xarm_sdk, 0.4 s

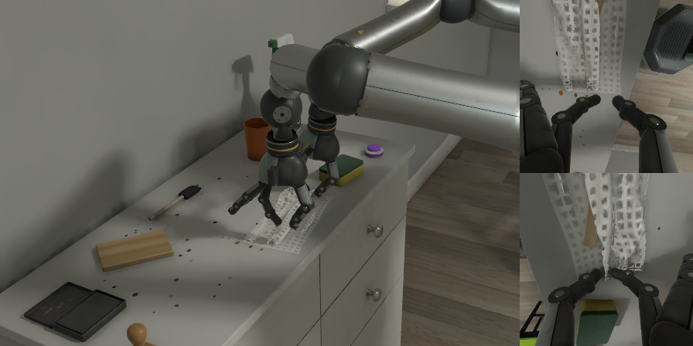R 640 2 21, 17 0 -99, 98 12 16, 11, tips 0 -15 145, 23 103 129, 0 13 146, -23 103 129. L 589 207 63, 1 0 -100, -100 -10 0, 16, tips 0 18 145, 23 -101 131, 0 -16 147, -23 -103 129. Camera -35 1238 776, 49 -75 -45, -85 -52 -5
right.set_servo_cartesian([640.1, 2.4, 21.0, 170.5, 1.1, 96.6])
right.set_gripper_position(71)
right.move_thumb(0.0, -15.4, 144.6)
right.move_index(23.0, 102.7, 129.0)
right.move_middle(0.0, 12.8, 146.3)
right.move_ring(-23.0, 102.6, 129.0)
left.set_servo_cartesian([589.0, 206.9, 62.7, -179.7, -0.1, -84.5])
left.set_gripper_position(111)
left.move_thumb(0.0, 18.0, 145.0)
left.move_index(23.0, -101.0, 130.6)
left.move_middle(0.0, -16.2, 146.6)
left.move_ring(-23.0, -102.7, 128.9)

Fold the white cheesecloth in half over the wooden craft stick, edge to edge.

right.set_servo_cartesian([642.0, 2.6, 20.1, 170.5, 1.1, 96.6])
right.set_gripper_position(0)
right.move_thumb(0.0, -9.5, 144.6)
right.move_index(23.0, 102.8, 128.9)
right.move_middle(0.0, 6.8, 146.3)
right.move_ring(-23.0, 102.6, 128.9)
left.set_servo_cartesian([589.0, 207.0, 62.7, -179.7, -0.1, -84.5])
left.set_gripper_position(113)
left.move_thumb(0.0, 18.1, 144.9)
left.move_index(23.0, -103.3, 128.5)
left.move_middle(0.0, -16.5, 146.8)
left.move_ring(-23.0, -102.7, 128.8)
